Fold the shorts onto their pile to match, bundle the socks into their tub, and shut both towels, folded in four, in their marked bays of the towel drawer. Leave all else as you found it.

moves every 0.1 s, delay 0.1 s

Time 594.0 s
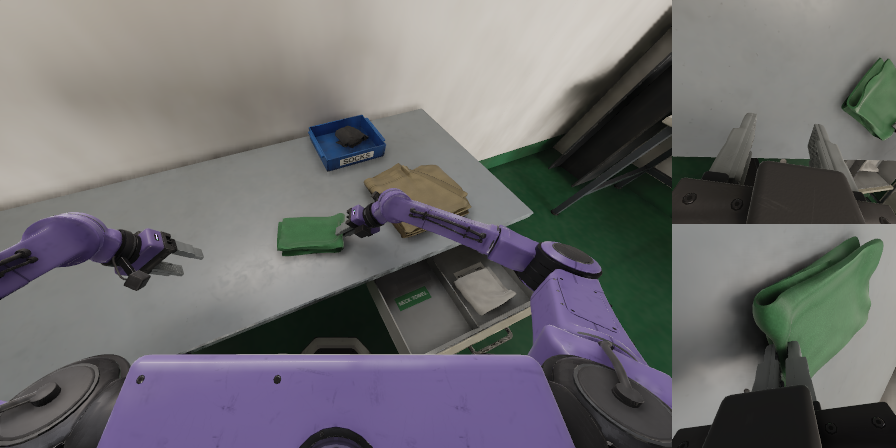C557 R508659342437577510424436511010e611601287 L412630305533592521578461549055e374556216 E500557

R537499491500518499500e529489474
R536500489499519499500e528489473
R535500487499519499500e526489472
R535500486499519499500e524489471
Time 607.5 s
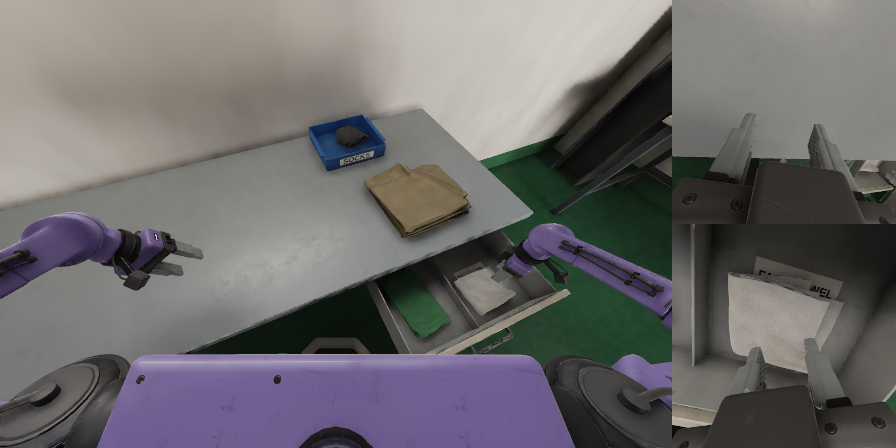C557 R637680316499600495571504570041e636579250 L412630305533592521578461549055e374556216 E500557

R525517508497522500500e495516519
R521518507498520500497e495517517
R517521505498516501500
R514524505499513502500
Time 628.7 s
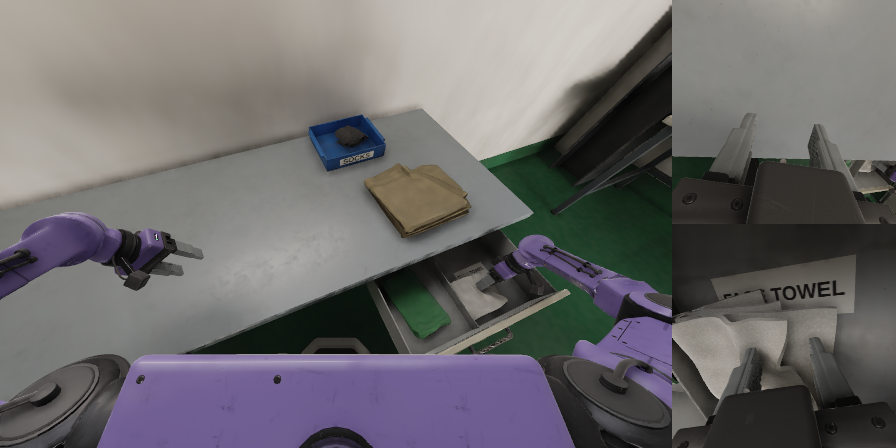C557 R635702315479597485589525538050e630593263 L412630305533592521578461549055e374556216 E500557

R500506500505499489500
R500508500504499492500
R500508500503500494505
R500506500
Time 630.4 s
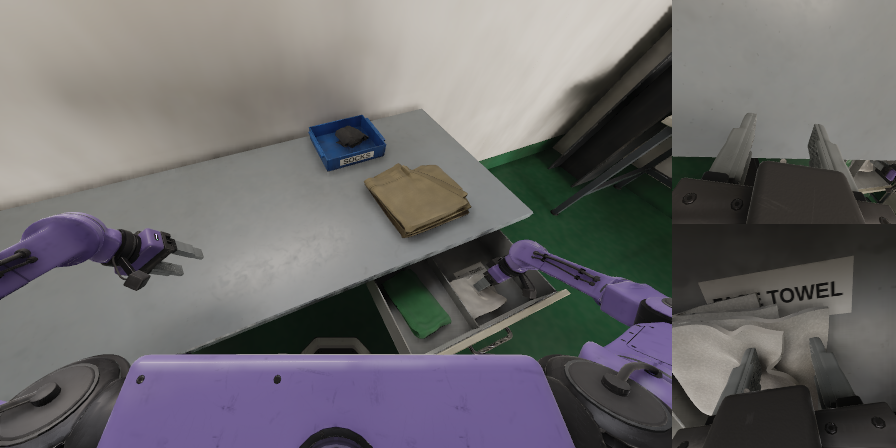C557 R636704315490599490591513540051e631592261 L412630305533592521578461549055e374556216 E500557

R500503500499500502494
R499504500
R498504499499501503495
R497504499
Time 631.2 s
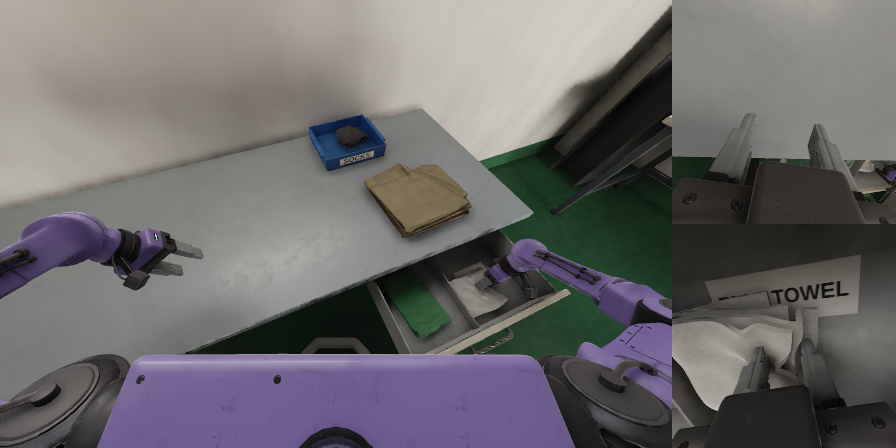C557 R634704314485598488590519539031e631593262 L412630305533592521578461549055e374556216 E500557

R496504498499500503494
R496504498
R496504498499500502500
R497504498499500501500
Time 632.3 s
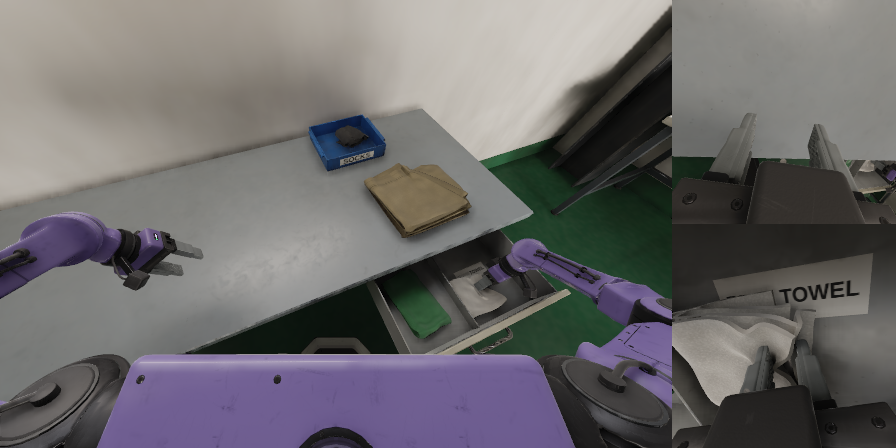C557 R633704314482597487590522538026e631593262 L412630305533592521578461549055e374556216 E500557

R499504499499500500504
R499503499499500500496
hold
hold
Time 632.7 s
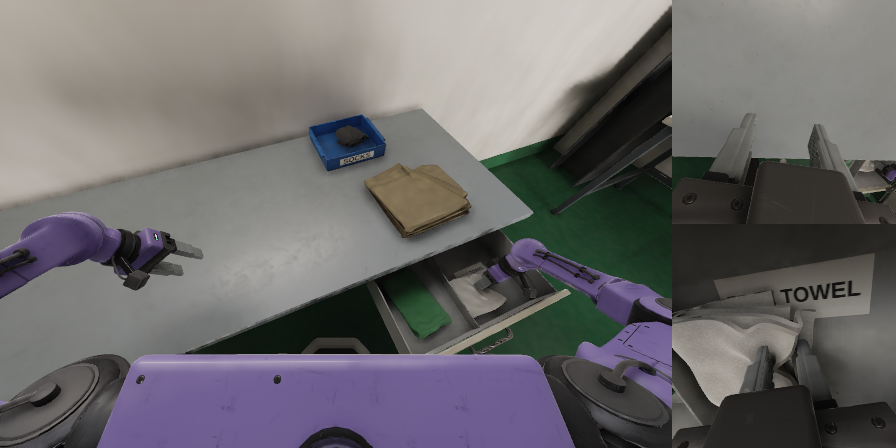C557 R633704314482597486590522538027e631593262 L412630305533592521578461549055e374556216 E500557

R499503499500500500495
R498502499501500498490
R497502499502500497500
R496501499502499496495
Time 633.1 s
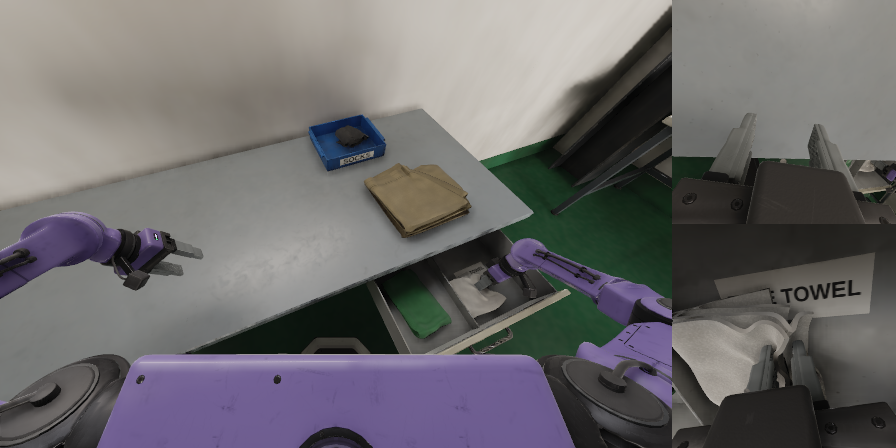C557 R632704314483598487590521538018e631592261 L412630305533592521578461549055e374556216 E500557

R496501499502499495500
R496500499502499495494
R497500498502500495500
R497501498
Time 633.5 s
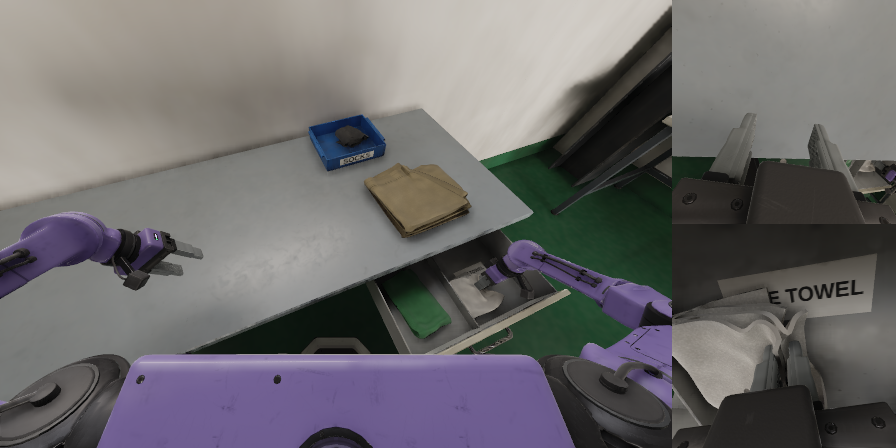C557 R631703314489599489591515540012e632590259 L412630305533592521578461549055e374556216 E500557

R498501498500500498500
R499502499
R499502499500500500496
R499502499500500500500
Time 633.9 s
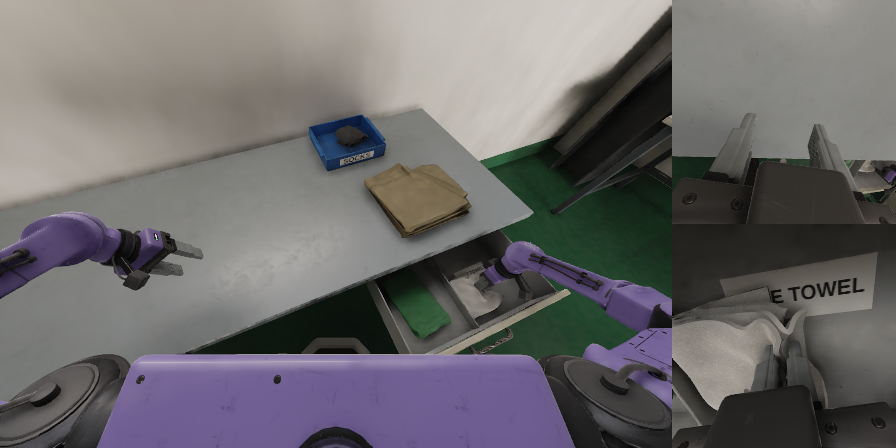C557 R631703313491599490591512539010e632590259 L412630305533592521578461549055e374556216 E500557

R499502499500500500495
R499502499500500500495
hold
hold
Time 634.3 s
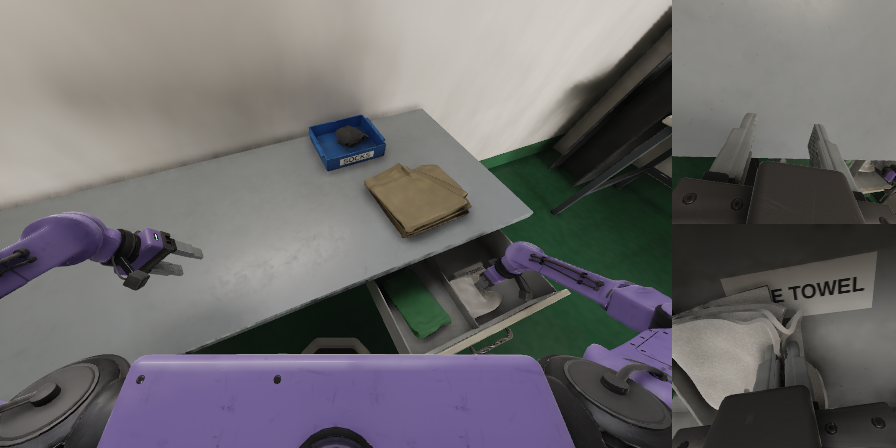C557 R631703313491599491591512539008e632589258 L412630305533592521578461549055e374556216 E500557

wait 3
R504502502
R509501504
R514500506
R516499507
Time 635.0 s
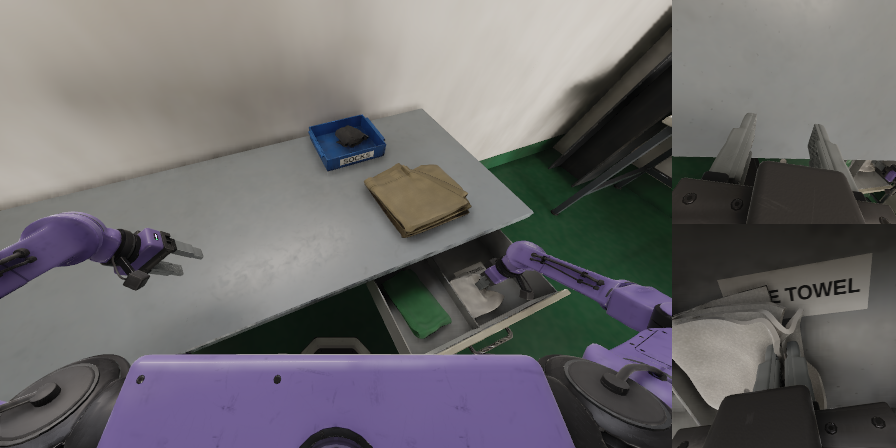C557 R633703314491599491591512539008e632590259 L412630305533592521578461549055e374556216 E500557

R518499507
R518499507
R516499506
R513499505
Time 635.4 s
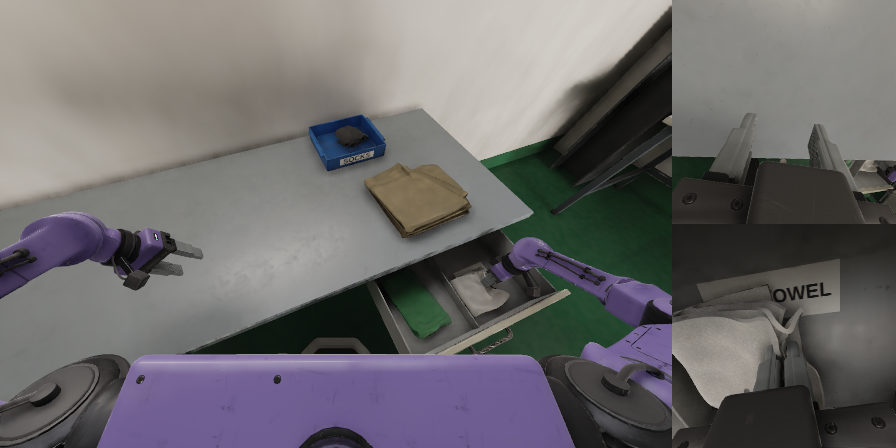C557 R638702316491599491591512539008e631591261 L412630305533592521578461549055e374556216 E500557

R509497503
R504495502499500500500
R501491500
R499487499499500501500
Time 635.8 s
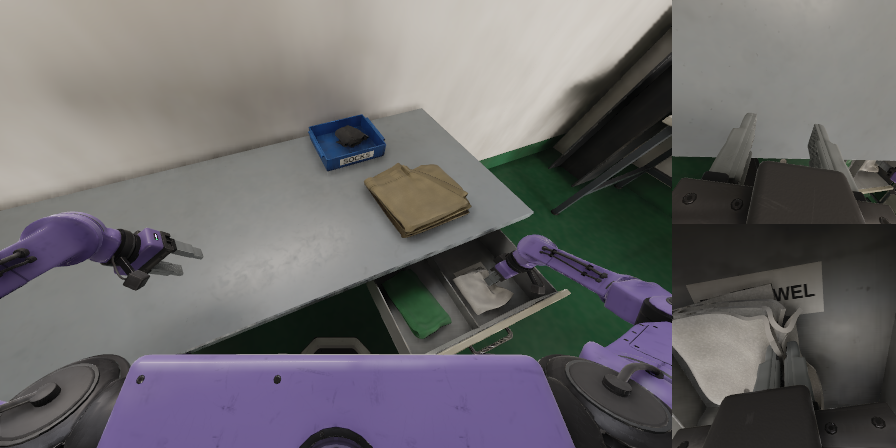C557 R640700317491599490591512539008e631591261 L412630305533592521578461550055e374556216 E500557

R497482498
R496481498
R496486499
R498492499
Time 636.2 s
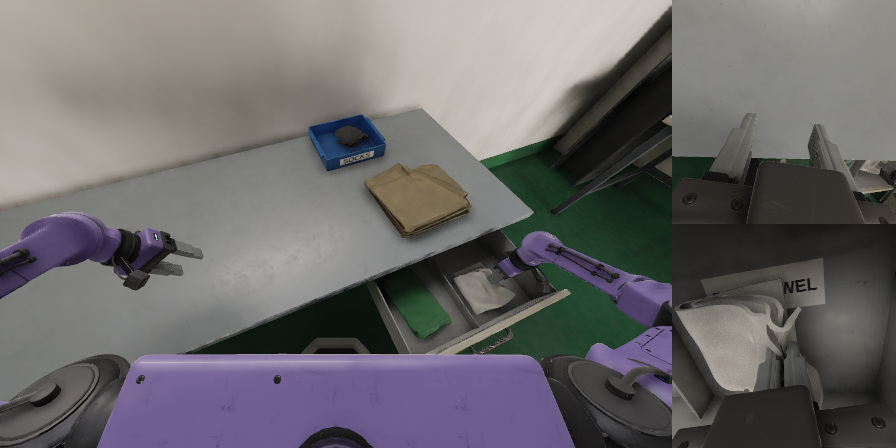C557 R639695317490599490591513539008e633587259 L412630305533592521578461549055e374556216 E500557

R499497500500500501500
hold
R500500500
hold
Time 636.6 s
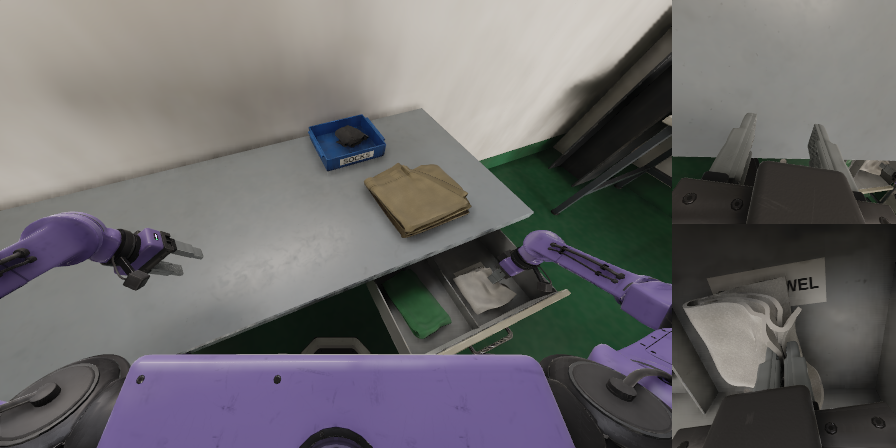C557 R639694316490599490591514539008e633587258 L412630305533592521578461550055e374556216 E500557

R497497499
R493492497
R488487495
R485484494
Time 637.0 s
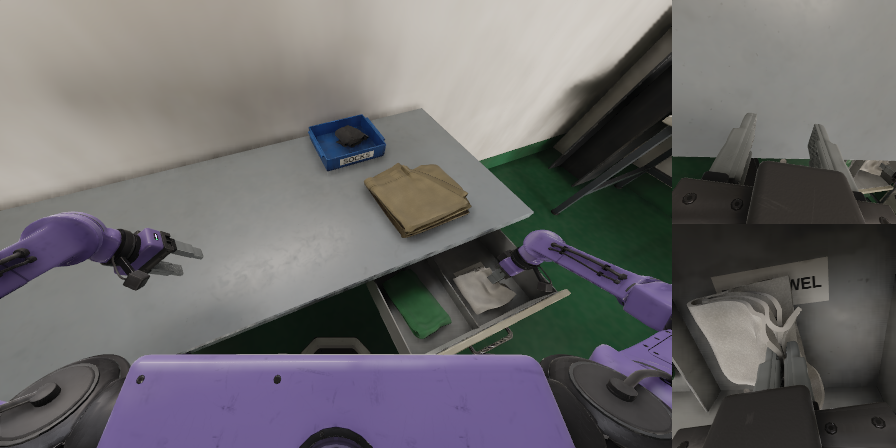C557 R637692316490599490591514539008e634585256 L412630305533592521578461550055e374556216 E500557

R484484493
R483486493
R483487492
R483488493500500499500
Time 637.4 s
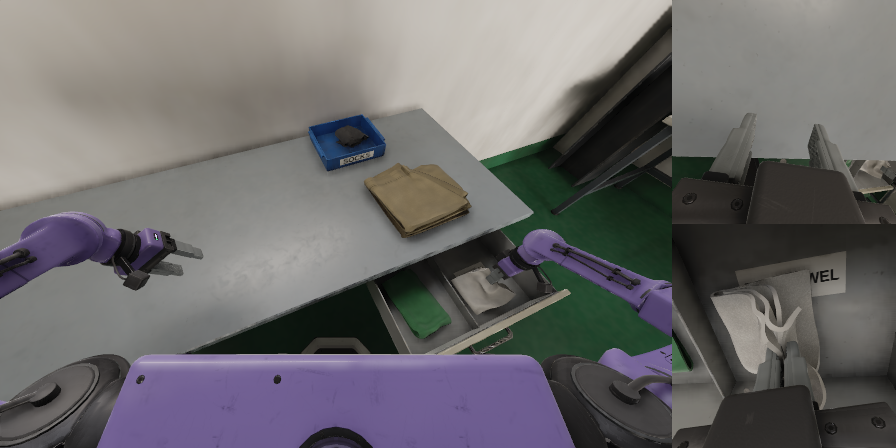C557 R632687313490599490591513539008e635582252 L412630305533592521578461550055e374556216 E500557

R482488492
R482489491501500498500
R480491491
R480494491501500498500
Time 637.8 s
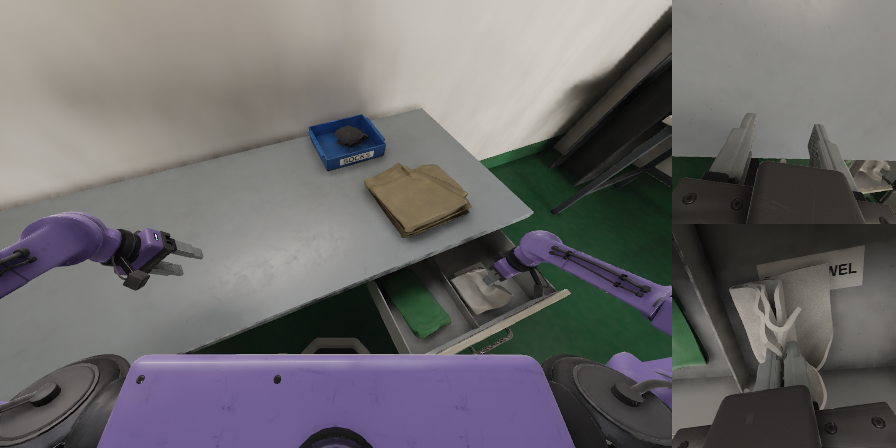C557 R626683311492599491591511540008e636579248 L412630305533592521578461550055e374556216 E500557

R479496492
R480497492500500498500
R480498492500500498500
R479498491501500498500
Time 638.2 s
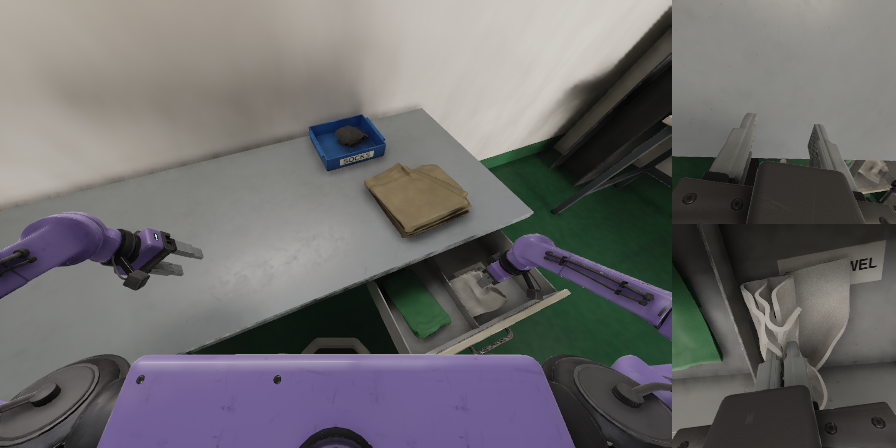C557 R619682308494599491591509540008e636578246 L412630305533592521578461550055e374556216 E500557

R483499493
R489499495
hold
hold
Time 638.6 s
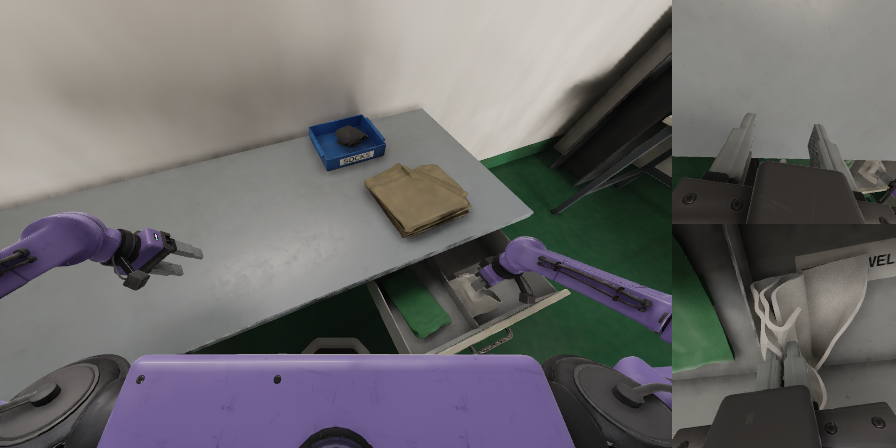C557 R615682306495600492591507540007e637577245 L412630305533592521578461549055e374556216 E500557

hold
R500500500500500499500
R500500500500500500500
R500501500498500504500
R501501500496500510500
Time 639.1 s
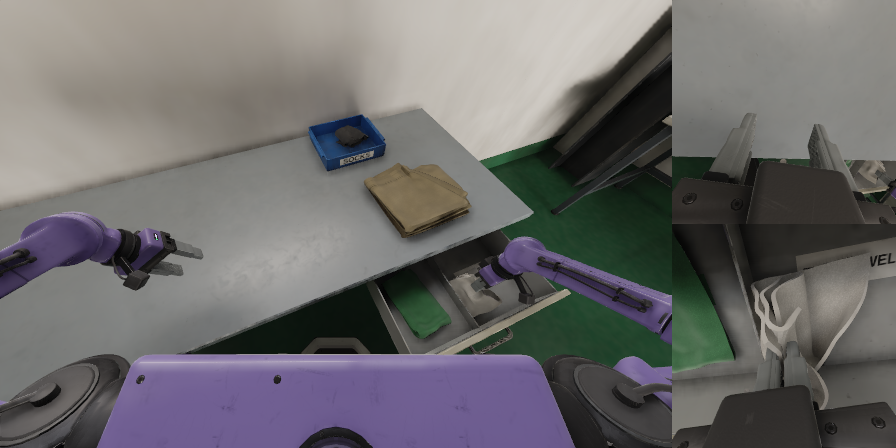C557 R615682306495600492591507540007e637577245 L412630305533592521578461550055e374556216 E500557

R502501500494500513500
R502501501493501515500
R502501501493501516500
R501500500493501516500
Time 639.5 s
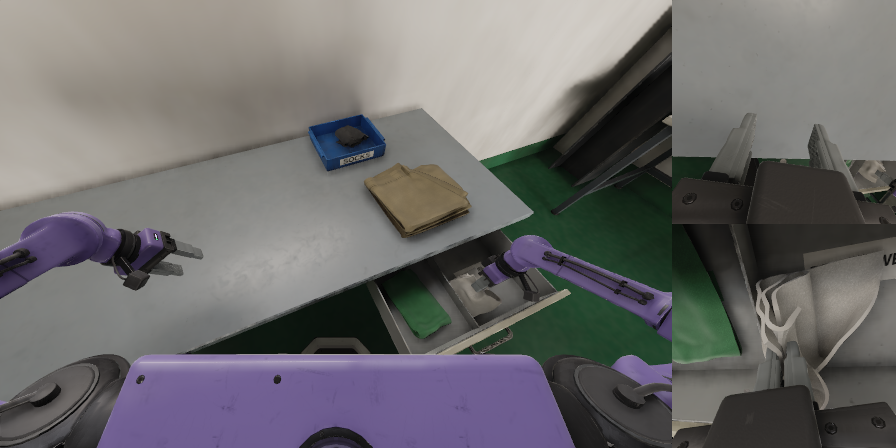C557 R615682306481597485589523538007e636579248 L412630305533592521578461549055e374556216 E500557

R502500500494501516500
R501499500494501516500
R501500501494501516500
R500499502494501516500e495514513
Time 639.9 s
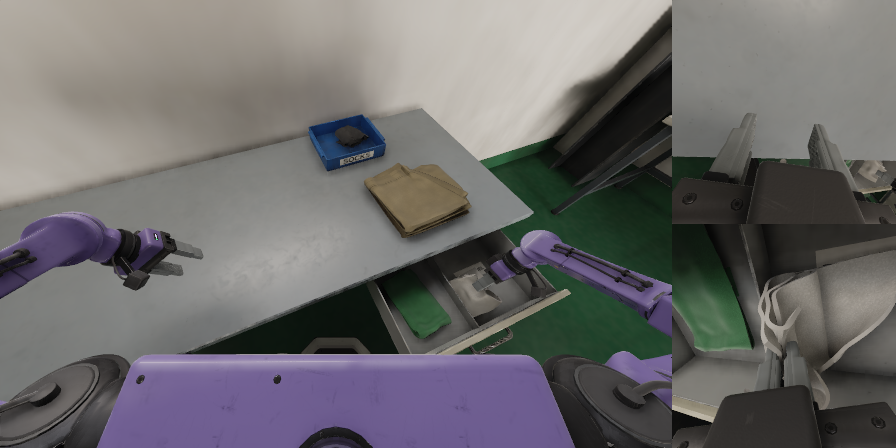C557 R616682306464591479584541535007e635581252 L412630305533592521578461549055e374556216 E500557

hold
hold
R500500500499500503500
hold
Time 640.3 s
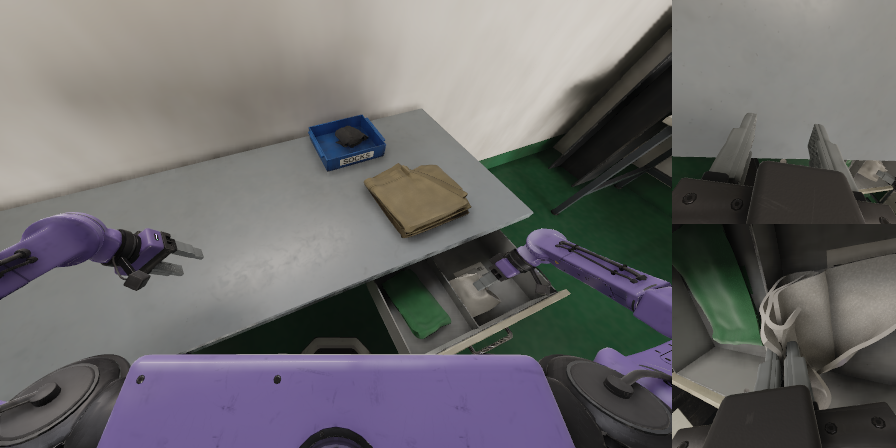C557 R616682306454585475579552532007e634584254 L412630305533592521578461550055e374556216 E500557

hold
hold
hold
hold
hold
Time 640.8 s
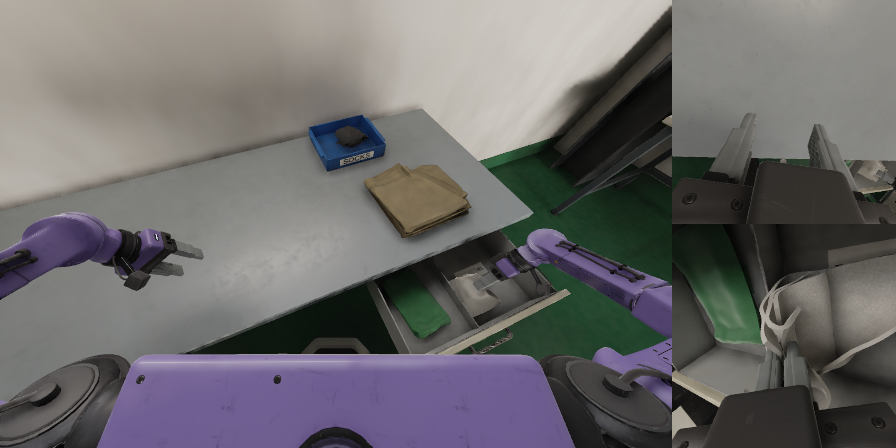C557 R616682306453585475578553532007e634585255 L412630305533592521578461550055e374556216 E500557

R500500499
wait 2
R496499497500500499500
R491497496500500498500
R487497495501500497500
R486497495501500497500
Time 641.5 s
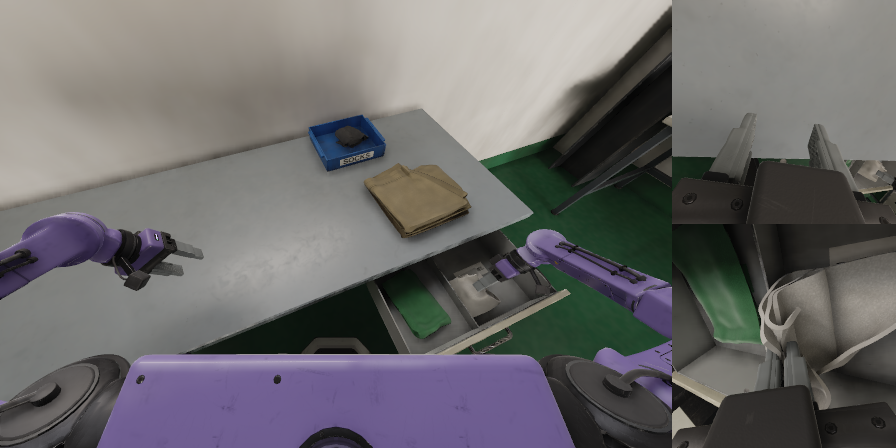C557 R614682305455585475579552532007e635583253 L412630305533592521578461550055e374556216 E500557

R487499494502500497500
R488500494502500496500
R488502494502500496500
R488503495502500496500
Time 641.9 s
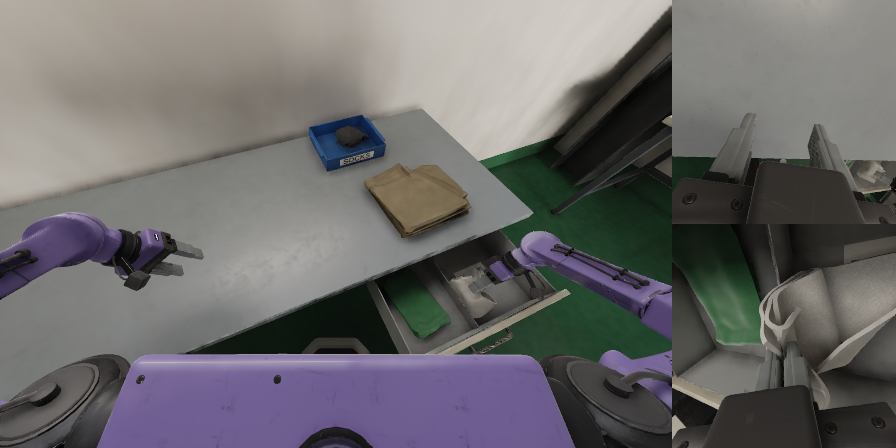C557 R610682304458588477582547533007e636581250 L412630305533592521578461550055e374556216 E500557

R491502496501500497500
R495501498
hold
hold
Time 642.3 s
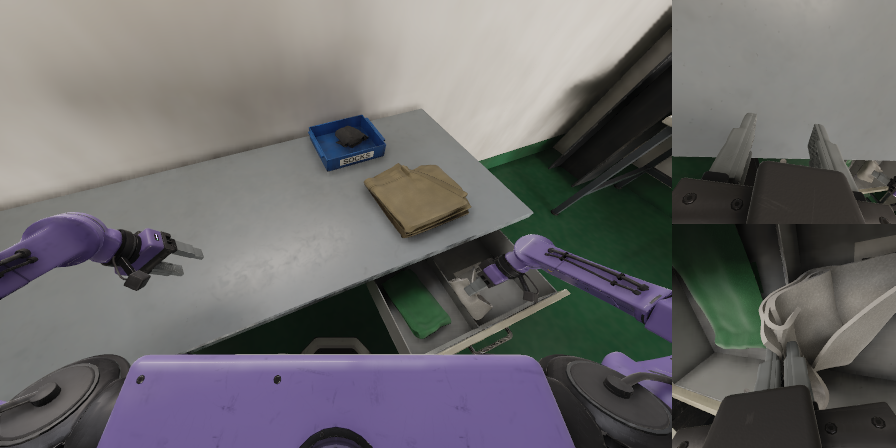C557 R607682302461590478583544534007e636581250 L412630305533592521578461549055e374556216 E500557

hold
hold
R507499503
R514499506
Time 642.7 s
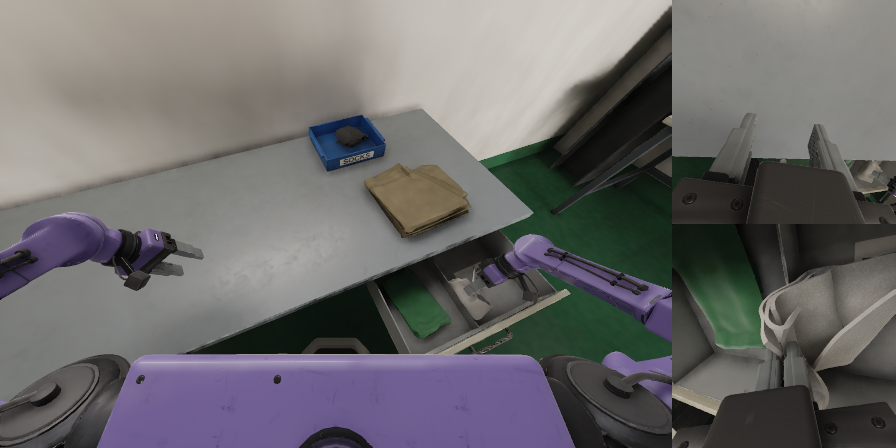C557 R607682302461590478583544534007e636581250 L412630305533592521578461549055e374556216 E500557

R519499508
R520500508500500501500
R520500508
R520499508
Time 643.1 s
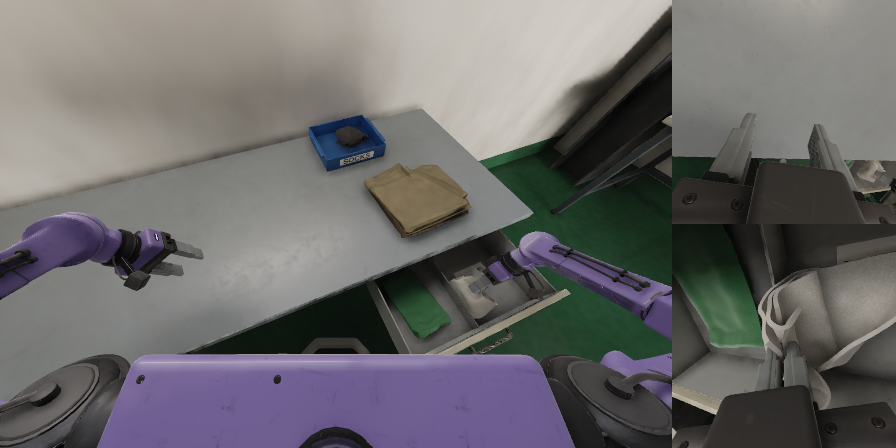C557 R613682305461589478583545534007e635582251 L412630305533592521578461550055e374556216 E500557

R520500508
R520502508
R520503508
R520504509
